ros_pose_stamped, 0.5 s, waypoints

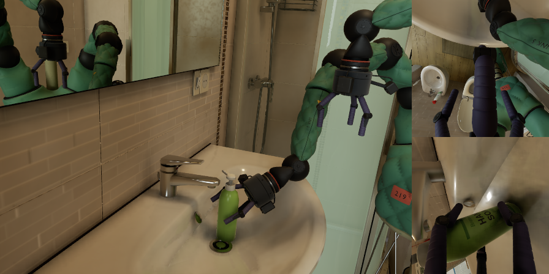R 751 -143 848, 86 -9 -50, -48 -46 -75, 73. L 495 -19 1110, 0 0 -100, 0 -100 0, 102. Camera 1144 614 1327, -38 -88 -30, -92 38 6
right_pose: {position: {x: 0.7510, y: -0.1427, z: 0.8482}, orientation: {x: -0.728, y: 0.469, z: -0.447, w: 0.226}}
right_gripper: {position: 0.0733}
left_pose: {position: {x: 0.4954, y: -0.0190, z: 1.1104}, orientation: {x: -1.000, y: 0.000, z: 0.001, w: 0.001}}
left_gripper: {position: 0.1020}

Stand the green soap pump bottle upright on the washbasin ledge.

right_pose: {position: {x: 0.7101, y: -0.1206, z: 0.9104}, orientation: {x: -0.727, y: 0.469, z: -0.448, w: 0.227}}
right_gripper: {position: 0.0556}
left_pose: {position: {x: 0.4948, y: -0.0190, z: 1.1107}, orientation: {x: -1.000, y: 0.000, z: 0.001, w: 0.000}}
